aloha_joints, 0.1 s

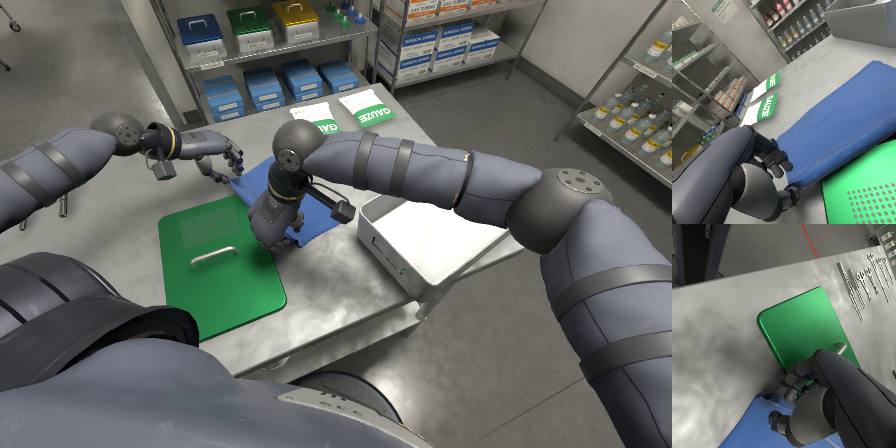R joints 79 -14 -93 78 -89 71 113, 362 223 46, 38 3 -92, -84 43 -33, 18, tips 15 30 124, 21 63 126, 4 64 125, -13 64 121, -27 66 109. L joints -31 71 22 109 90 -43 -25, 453 422 45, 14 -8 -99, -87 46 -16, 19, tips 15 -30 125, 21 -64 126, 4 -63 125, -13 -64 122, -27 -66 109. Torso joints 740. Camera 116 27 539, 51 21 -83, 38 -93 0
[-0.534, 1.245, 0.391, 1.904, 1.564, -0.752, -0.429, 0.19, 0.015, -0.030, 0.125, 0.021, -0.064, 0.126, 0.004, -0.063, 0.125, -0.013, -0.064, 0.122, -0.027, -0.066, 0.109, 1.376, -0.250, -1.618, 1.369, -1.559, 1.240, 1.969, 0.19, 0.015, 0.030, 0.124, 0.021, 0.063, 0.126, 0.004, 0.064, 0.125, -0.013, 0.064, 0.121, -0.027, 0.066, 0.109, 0.740]

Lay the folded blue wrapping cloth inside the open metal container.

[-0.557, 1.233, 0.448, 1.920, 1.565, -0.789, -0.423, 0.30, 0.015, -0.023, 0.125, 0.021, -0.071, 0.126, 0.004, -0.070, 0.125, -0.013, -0.071, 0.122, -0.027, -0.073, 0.109, 1.396, -0.249, -1.601, 1.383, -1.547, 1.254, 1.982, 0.20, 0.015, 0.030, 0.125, 0.021, 0.063, 0.126, 0.004, 0.064, 0.125, -0.013, 0.064, 0.122, -0.027, 0.066, 0.109, 0.740]
